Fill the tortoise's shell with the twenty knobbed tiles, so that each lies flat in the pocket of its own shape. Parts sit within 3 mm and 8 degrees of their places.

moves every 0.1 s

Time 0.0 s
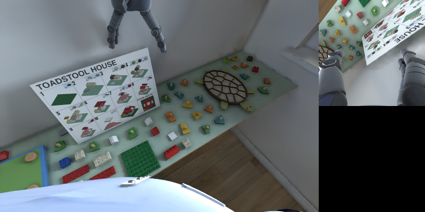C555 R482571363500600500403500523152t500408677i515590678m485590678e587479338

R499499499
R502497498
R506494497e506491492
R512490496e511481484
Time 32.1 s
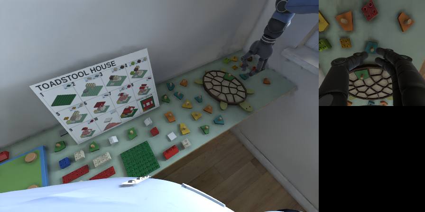C555 R631642411500600500546500411018t500479677i515520678m485520678e658516311

R498501500
hold
hold
R499498499
R500501499
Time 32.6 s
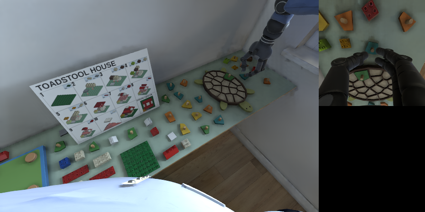C555 R631642411500600500546500411018t500479677i515520678m485520678e658516312

R500503499
R499506499
R499507499
R499507499
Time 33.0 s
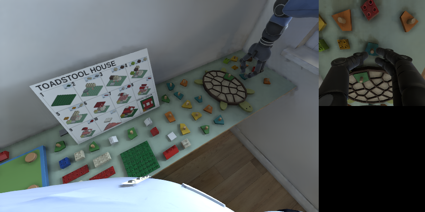C555 R631645411500600500546500411018t500479677i515520678m485520678e658518312

R499506499
R498504499
R499502499e501511502
R499500499
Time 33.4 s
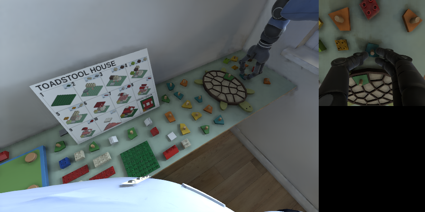C555 R631647411500600500546500411018t500479677i515520678m485520678e659520312

hold
R499499499
Rt500505500i500496500m500496500
Rt500506500i500495500m500495500
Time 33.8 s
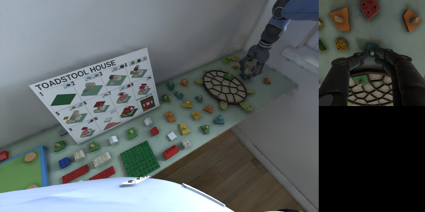C555 R631647411500600500546500411014t500481677i515518678m485518678e659520312

Rt500506500i500495500m500495500
Rt500506500i500495500m500495500
Rt500506500i500495500m500495500
Rt500501499i500499500m500495500
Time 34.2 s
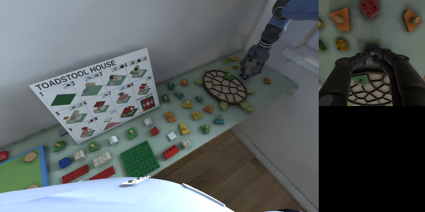C555 R631647411500600500546500411004t500486678i515514679m485512678e659520312

Ri500500499m500495500
Rt500503499i500498499m500499500
Rt500507499i500495499m500499499
Rt500509497i500493498m500497498
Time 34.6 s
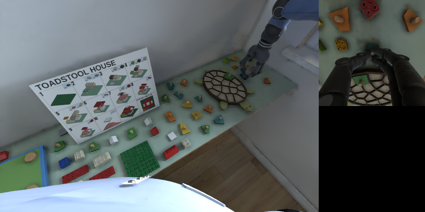C555 R631647411500600500546500411002t500488677i515515679m485509678e659520312

Rt500510496i500491497m500496498
R499498499
R499494499t500508497
R499489499i500490497
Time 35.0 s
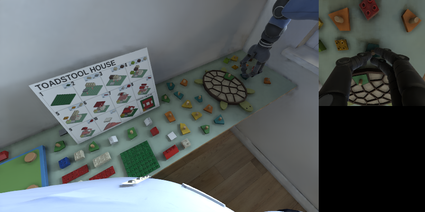C555 R631646410500600500546500411000t500489677i515515679m485506676e659520312

R499483499500501500500t500507497
R498480499500504500500
R498480499500509500500
R497482500499514500500
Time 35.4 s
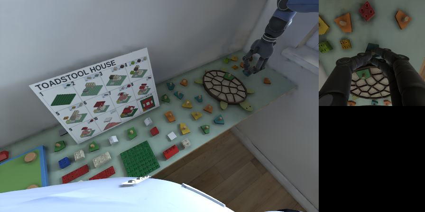C555 R631639410500600500537500407000t500489677i515515679m485506676e659517310

R496484500499517500500
R494486500500518500500
R492488500500518500500
R491489500500518500500
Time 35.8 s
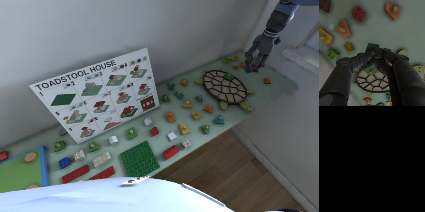C555 R629634411499600500511500401000t500489677i515515679m485506676e659516310

R490492501500518499500
R489494501500517499500
R488496501500517500500e496503507
R488496501500518500500
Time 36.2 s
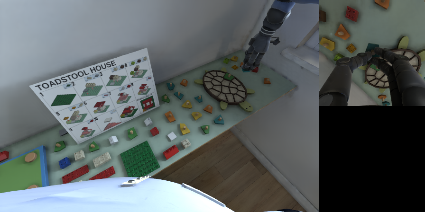C555 R624632411500600500485500401000t500489677i515515679m485506676e659517311

R489497501500518500500
R489498500500517500500e494500506
R489498500500517500500e492492506
R489497501500518500500
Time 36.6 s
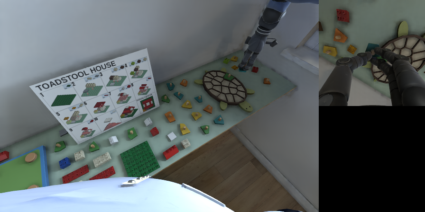C555 R620632412500600500460500409000t500489677i515515679m485506676e656516313

R489498501500518500500i500489496
R489499500500517500500
R489498501500517500500
R489498501500518500500e495503505
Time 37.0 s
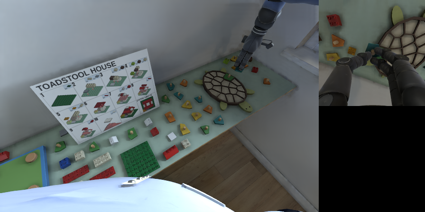C555 R616632413500600500437500422000t500489677i515515679m485506676e655518315

R488497501500518500500e493496505
R489497500500517500500e492493505
R489498500500517500500
R489499500500517500500
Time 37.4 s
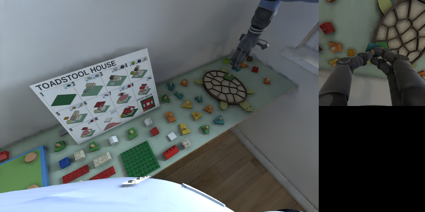C555 R612632413500600500419500441000t500489677i515515679m485506676e653515317

R489498501500518500500
R489498501500518500500e496505506
R488498501500517500500
R488498501500517500500e493498506
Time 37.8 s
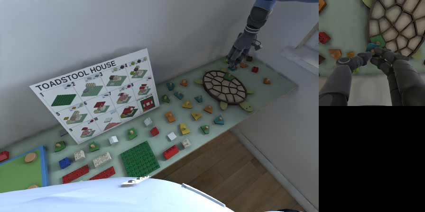C555 R607632414500600500406500465000t500489677i515515679m485506676e652516318

R488499501500518500500t500506498i500488495e491493506
R488498501501518500500
R488500500500517500500
R488501500500517500500
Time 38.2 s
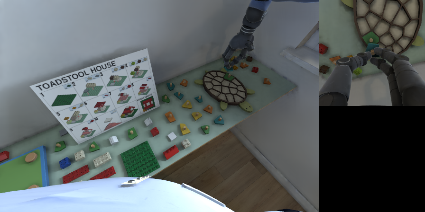C555 R603632414500600500400500490000t500489677i515514679m485506676e649515320

R487503501500518500500e494507508
R487504501500518500500
R489507501500517500500
R491510500500516500500
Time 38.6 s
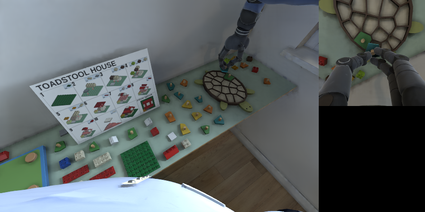C555 R598635415500600500401500517000t500489677i515514679m485506676e648518323

R493513500500512500500
R495513500501506500500
R497510499501502500500
R499507499
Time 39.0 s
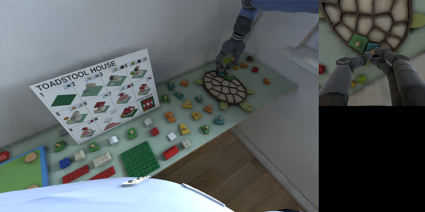C555 R596641415500600501403500525000t500489677i515514679m485506676e648522324

R499504499500500500500
R499502499
R499500499
hold
hold
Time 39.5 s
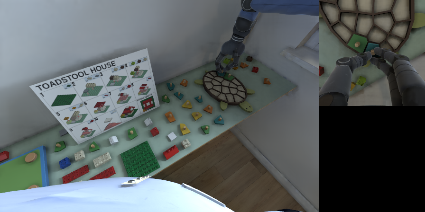C555 R597642415500600500403500525000t500488677i515514679m485506676e648524324

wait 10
R499499500500501500500
R499499500500503500500
R499500500500504500500
R499500500500504499500
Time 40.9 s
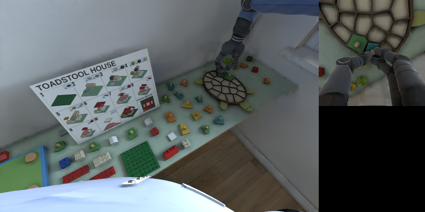C555 R597642415500600500404500528000t500488677i515514679m485506676e648524325

R499500500500503499500
R499500499
R499500499
R499500499
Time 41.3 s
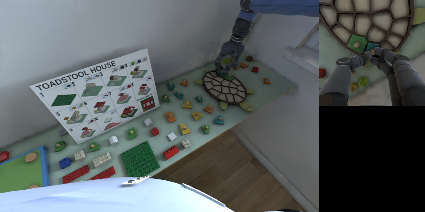C555 R597643415500600500405500531000t500488677i515514679m485506676e647525325

R499500499
R499501499
R499501500
R499500500
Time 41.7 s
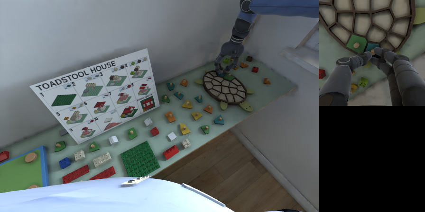C555 R597644415500600500405500531000t500488677i515514679m485506676e647525325

hold
R499500499
hold
R499501499
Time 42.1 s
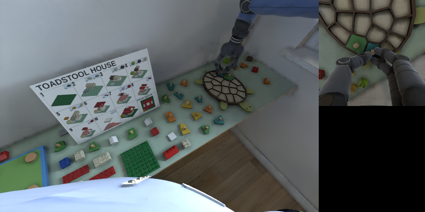C555 R597644415500600500405500531000t500488677i515514679m485506676e647525325

hold
R499498499
hold
hold
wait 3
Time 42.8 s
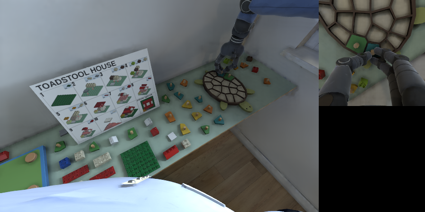C555 R597644415500600500405500531000t500488677i515514679m485506676e647525325

Rt500505498i500491497
Rt500502499i500497499
Rt500499500i500501500m500501500
Rt500498500i500502500m500502500
Rt500497500i500503500m500504500
Rt500496500i500504500m500505501
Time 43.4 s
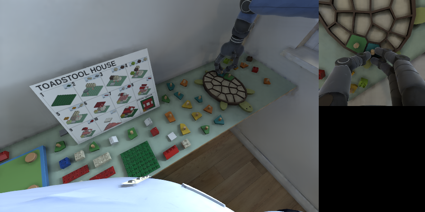C555 R597644415500600500405500531003t500486677i515517679m485507676e647525325

Rt500492499i500507499m500510501
Ri500505499m500509501
Rt500496499i500502499m500507501
Rt500499500i500498500m500504501
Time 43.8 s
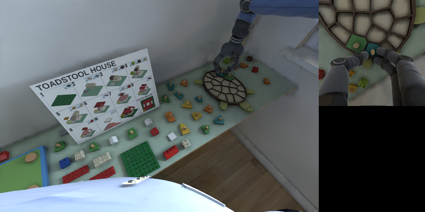C555 R597644415500600500405500531018t500479676i515522678m485517677e647525325

hold
hold
hold
R499494500e498497501
R499489500e496489500
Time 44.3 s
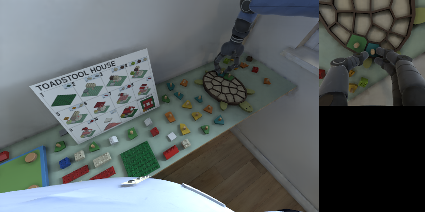C555 R597643415500600500405500531018t500479676i515520678m485519678e647525325

R497482499m500501500e494482500
R494478498500499500500
R485477496500497500500e493486501
R474479493500495500500
